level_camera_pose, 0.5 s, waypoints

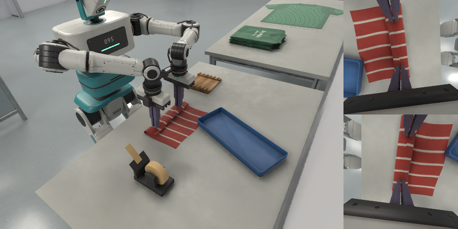R -116 623 710, -6 100 4, 80 7 -60, 4. L -16 623 842, -6 100 5, -80 -8 59, 4. Base. Camera 659, -5 63 77, 100 8 0
R471656428494600504580507440004 L496656460494600505420492559004 B500500500

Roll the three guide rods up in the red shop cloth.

R471655428481597514577524441035 L496655461481597514422476558036
